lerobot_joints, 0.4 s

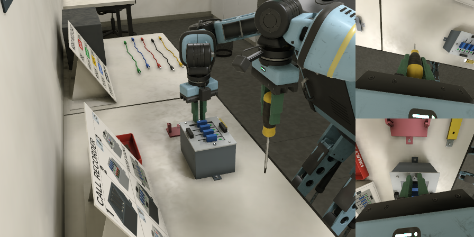R joints 101 23 -79 99 -101 97 -30, 478 -66 118, 0 0 -100, -97 -25 0, 15. L joints 134 61 -86 110 -73 106 -127, 435 313 312, -1 0 -100, 1 -100 0, 29. Torso joints 426. Base. Camera 794 965 702, -20 -85 -48, -97 25 -4
{"right_j1.pos": 101.3, "right_j2.pos": 22.6, "right_j3.pos": -79.2, "right_j4.pos": 99.3, "right_j5.pos": -101.3, "right_j6.pos": 97.4, "right_j7.pos": -29.8, "right_grip.pos": 13, "left_j1.pos": 134.3, "left_j2.pos": 60.6, "left_j3.pos": -86.0, "left_j4.pos": 110.2, "left_j5.pos": -72.8, "left_j6.pos": 106.4, "left_j7.pos": -126.9, "left_grip.pos": 26, "t1.pos": 426.3, "forward.pos": 0.0, "left.pos": 0.0, "turn_left.pos": 0.0}

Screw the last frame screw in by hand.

{"right_j1.pos": 101.3, "right_j2.pos": 22.6, "right_j3.pos": -79.2, "right_j4.pos": 99.1, "right_j5.pos": -101.3, "right_j6.pos": 97.4, "right_j7.pos": -29.8, "right_grip.pos": 11, "left_j1.pos": 134.3, "left_j2.pos": 60.6, "left_j3.pos": -86.0, "left_j4.pos": 110.2, "left_j5.pos": -72.7, "left_j6.pos": 106.4, "left_j7.pos": -126.9, "left_grip.pos": 0, "t1.pos": 426.3, "forward.pos": 0.1, "left.pos": 0.0, "turn_left.pos": 0.0}
